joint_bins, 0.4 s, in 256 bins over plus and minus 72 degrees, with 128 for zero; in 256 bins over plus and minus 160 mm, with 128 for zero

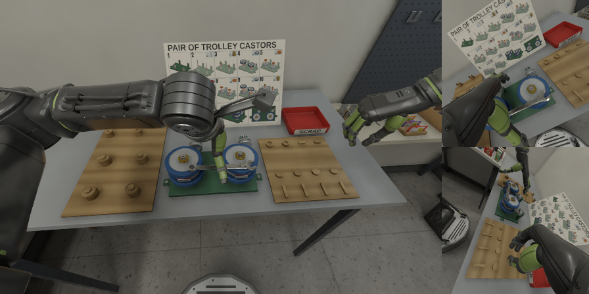R joints 126 76 -118 98 129 -74 -57, 417 -338 165, 0 0 -100, 27 96 0, 15, tips 15 32 124, 24 61 126, 6 62 125, -10 40 66, -21 39 60. L joints 90 23 -76 124 68 -99 104, 382 -4 146, -14 -19 -97, -99 -8 15, 96, tips 15 36 106, 21 -129 107, 4 -130 108, -13 -131 105, -30 -124 85. Torso joints 385. Base. Head 0 48. Camera 101 -2 494, 67 0 -75, 0 -100 0

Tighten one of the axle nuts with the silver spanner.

129 130 128 130 127 127 129 39 128 128 128 128 128 128 128 128 128 128 128 128 128 128 128 129 127 128 130 128 127 130 255 128 128 128 128 128 128 128 128 128 128 128 128 128 128 128 128 101 119 130 128 128
